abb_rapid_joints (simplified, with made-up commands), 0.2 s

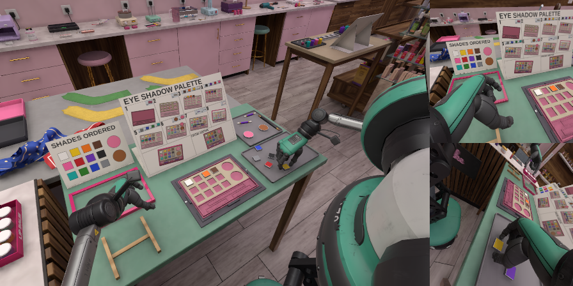R joints -48 44 36 111 91 -68 -74, 243 -412 19, 0 0 -100, 56 83 0, 20, tips 15 22 125, 15 71 125, 6 43 74, -10 40 66, -22 39 60. L joints 65 40 -81 84 -90 34 -156, 539 31 107, -20 -53 -82, -94 35 0, 45, tips 15 -6 124, 15 -87 126, 6 -44 74, -10 -40 66, -22 -39 59. Torso joints 381. Base. Camera 171 262 658, 39 -65 -66, -85 -53 3
T_ROB_R: MoveAbsJ [-48.0,44.1,36.2,111.3,91.4,-67.9,-73.9], v10, fine, tool0;
T_ROB_R: g_MoveTo 19.8;
T_ROB_R: Set_thumb [15.0,22.3,124.5];
T_ROB_R: Set_index [15.1,70.9,125.2];
T_ROB_R: Set_middle [6.2,43.3,73.8];
T_ROB_R: Set_ring [-9.9,40.4,66.2];
T_ROB_R: Set_little [-21.7,38.7,59.6];
T_ROB_L: MoveAbsJ [65.0,40.2,-80.8,84.3,-89.9,33.6,-156.0], v10, fine, tool0;
T_ROB_L: g_MoveTo 44.6;
T_ROB_L: Set_thumb [15.0,-5.9,124.3];
T_ROB_L: Set_index [15.1,-87.4,125.6];
T_ROB_L: Set_middle [6.2,-43.6,74.2];
T_ROB_L: Set_ring [-9.8,-40.1,65.9];
T_ROB_L: Set_little [-21.6,-39.1,59.4];
Set_torso [381.1];
Set_base [0.0,0.0,0.0];

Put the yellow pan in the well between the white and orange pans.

T_ROB_R: MoveAbsJ [-47.9,44.0,36.1,111.2,91.4,-67.9,-73.9], v10, fine, tool0;
T_ROB_R: g_MoveTo 12.4;
T_ROB_R: Set_thumb [15.0,28.3,124.5];
T_ROB_R: Set_index [15.1,66.9,125.2];
T_ROB_R: Set_middle [6.6,43.2,73.3];
T_ROB_R: Set_ring [-9.9,40.6,66.1];
T_ROB_R: Set_little [-21.3,38.8,59.0];
T_ROB_L: Set_thumb [14.9,-5.9,124.3];
T_ROB_L: Set_index [15.1,-87.8,125.8];
T_ROB_L: Set_middle [6.2,-43.5,74.4];
T_ROB_L: Set_ring [-9.8,-40.1,66.0];
T_ROB_L: Set_little [-21.4,-38.8,58.9];
